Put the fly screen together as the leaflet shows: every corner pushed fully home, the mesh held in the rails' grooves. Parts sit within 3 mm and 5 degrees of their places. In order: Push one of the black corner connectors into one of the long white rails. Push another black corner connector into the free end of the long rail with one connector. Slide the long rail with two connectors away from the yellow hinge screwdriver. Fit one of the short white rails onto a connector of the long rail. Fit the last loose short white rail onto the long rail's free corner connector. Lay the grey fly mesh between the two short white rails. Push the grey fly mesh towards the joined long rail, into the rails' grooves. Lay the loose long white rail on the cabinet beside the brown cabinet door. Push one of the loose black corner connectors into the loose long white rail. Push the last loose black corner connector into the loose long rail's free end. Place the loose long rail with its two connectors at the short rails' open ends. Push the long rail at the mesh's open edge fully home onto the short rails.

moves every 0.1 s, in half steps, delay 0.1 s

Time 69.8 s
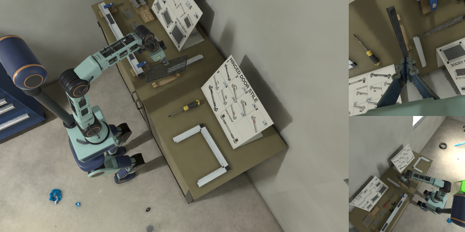C568 R486777437526595516473491596001e399715371

R535470430513554518500
R530472426512556520500
R525478424514552520500
R522482421513554522500
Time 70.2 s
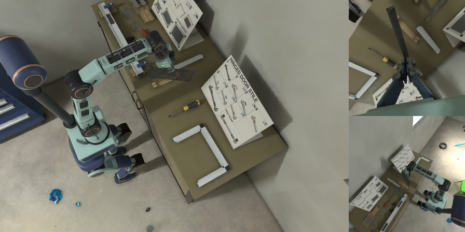C568 R493770421518597517516480597001e403715370

R517484417513554522500
R512488419512554524500
R507492421514554525500
R505496420514554525500
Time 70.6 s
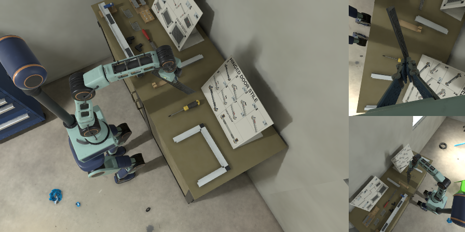C568 R496767403509597522557477579001e407716367

R500500421513552527500
R498502420513554528500
R495506423515554529500e518506492
R493508424515554529500
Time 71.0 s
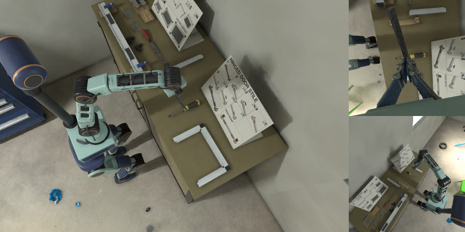C568 R497767385500595531588485546001e411717364

R491510428515552529500
R489514427516552530500
R487518429518552531500
R486520430518552531500
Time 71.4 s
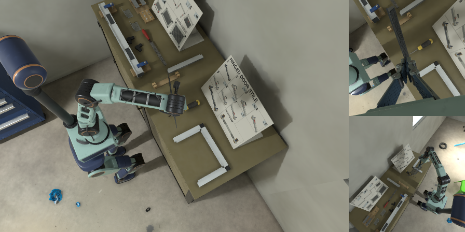C568 R494770369494589544600504506001e414718360

R487522433518550532500
R487524433521552534500
R487526433522550532500
R485530434522550532500
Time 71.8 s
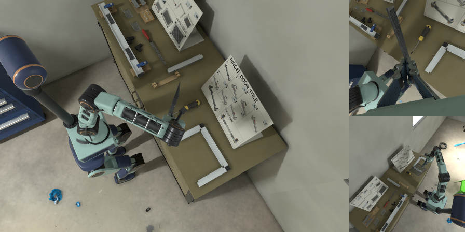C568 R491775354494580560591530470001e419720354

R486532435525550531500
R486536435525548531500
R486538435525546529500
R488542437528546528500
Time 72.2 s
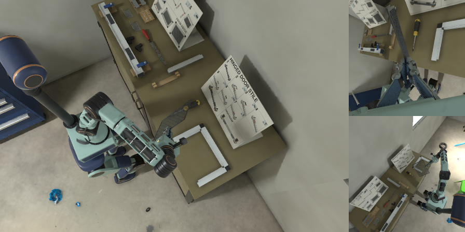C568 R488783340502566575565556448001e424723347

R486546435528548528500e509516443
R485548434529544526500e495514430
R483552433529544524500e496520428
R484556436530542522500e493524429
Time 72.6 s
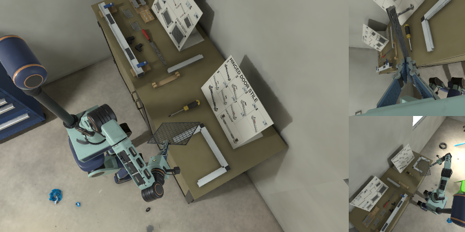C568 R485793325519550585531579447001e425728332

R481560437529538520500e488526425
R477562436530538518500e486532420
R477564438533536515500e486538420
R475568441532534510500e477546414
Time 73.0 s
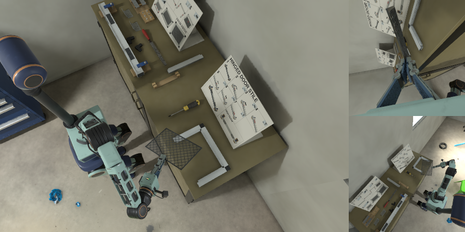C568 R480806312539533586504593463001e422735315

R472572440534534507500e461552406
R470566444534532500500e451558404
R471558446534530496500e447564409
R477542459526522493500e449556431
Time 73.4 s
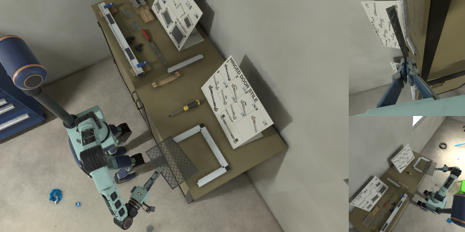C568 R474821299559512580496599489001e413748294

R487524473515514493500e457538456
R494510489506506496500
R499502497501502498500
hold
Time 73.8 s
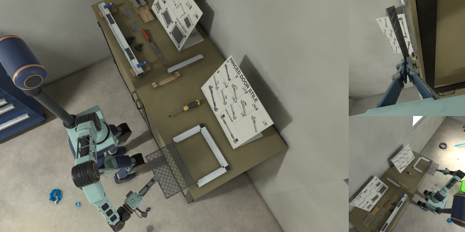C568 R472826294566500575500600500001e407753288

hold
R499514502
R499528504
R499534504
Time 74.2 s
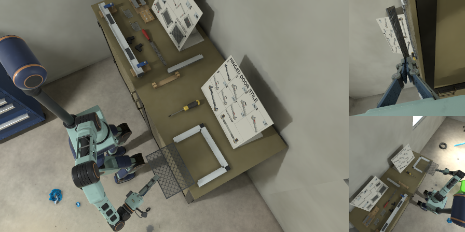C568 R472828294566501575500600499001e408755287

R499532502502502501500
R503528503
R505524504500500500500
R507516505
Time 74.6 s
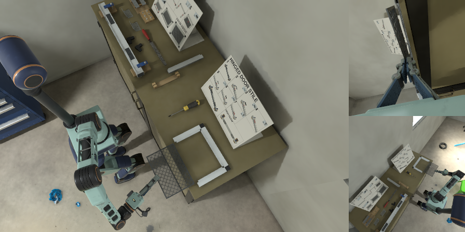C568 R472834295567500575499600501001e409760285

R509506504
R510502506
R510500506
R512500507
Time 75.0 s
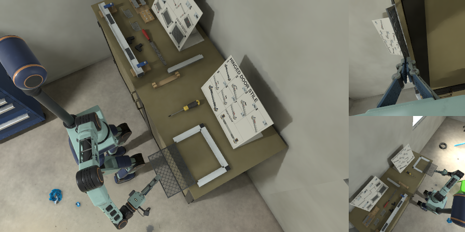C568 R474836296566500575499600500001e410760285

R514500508
R515500510
R519498512
R533498519
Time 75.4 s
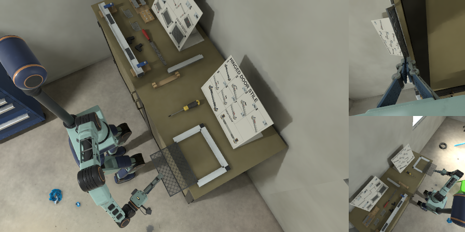C568 R477836298566500575499600500001e412760286

R546500526
R547502529
R546500526
R543500523
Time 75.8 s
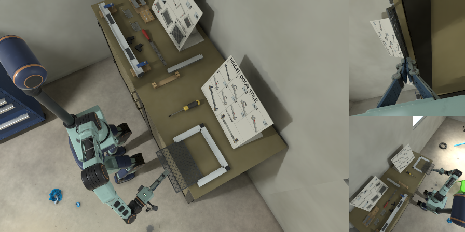C568 R487836304566500575499600500001e416760288

R538500519
R523500513
hold
hold
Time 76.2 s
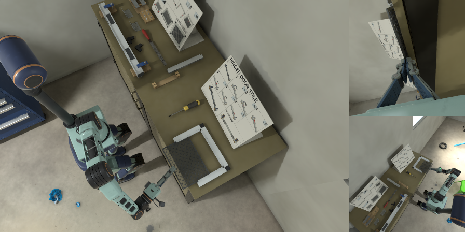C568 R493836307566500575499600500001e419760289

R500500500
R500500500500500500514
R500500500500500500508
hold
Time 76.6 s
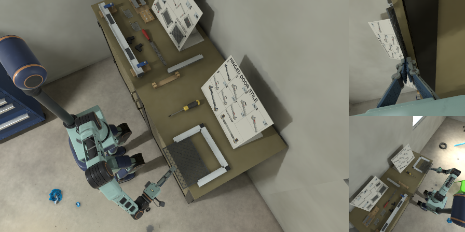C568 R493836307566500575499600500011e419760289

hold
R498500499
R490500494
R481500488
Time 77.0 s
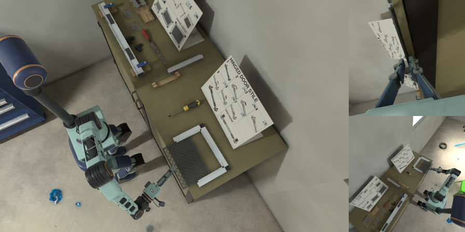C568 R492836307566500575499600500014e418760289

R472498485
R468496483498498499540
R475498493490492505540
R486498503477486509540
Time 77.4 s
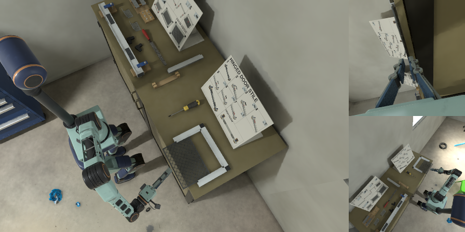C568 R486836304565504576498600497022e416758289

R490498515463478514538
R488498519451470516500
R487496518446466518500
R490496515447466516500
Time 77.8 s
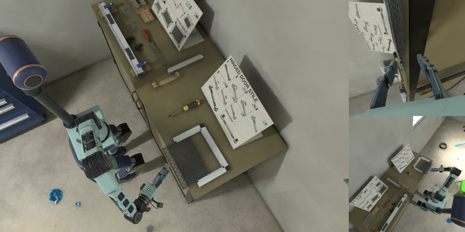C568 R483835307546537581491592463060e419745301

R493498512447466514500
R495498509446464512500
R497498507445464509500
R501498503448466508500
